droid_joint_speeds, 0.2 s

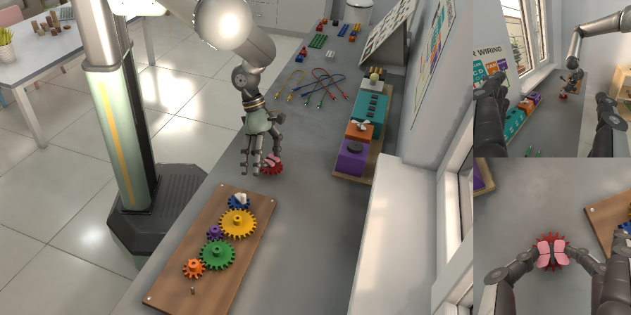R joints 81 52 -123 120 -71 -50 -70, 418 -352 59, 32 -34 -88, -64 -77 7, 33, tips 0 -27 145, 23 90 139, 0 24 146, -23 88 139. L joints 23 46 -6 110 -68 36 132, 483 121 412, 3 -100 -7, -99 -2 -12, 126, tips 0 76 145, 23 -74 147, 0 -74 147, -23 -74 147. Torso joints 758. Camera 349 -1119 714, -3 76 -65, 100 4 0

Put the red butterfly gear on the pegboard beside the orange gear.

[0.35, 0.39, 0.11, 0.43, -0.48, 0.22, 0.27, 0.85, 0.000, 0.000, 0.000, 0.000, 0.000, 0.000, 0.000, 0.000, 0.000, 0.000, -0.013, 0.006, 0.00, 0.00, 0.00, 0.00, 0.00, 0.00, 0.00, 0.00, 0.000, 0.000, 0.000, 0.000, 0.000, 0.000, 0.000, 0.000, 0.000, 0.000, 0.000, 0.000, -0.001]
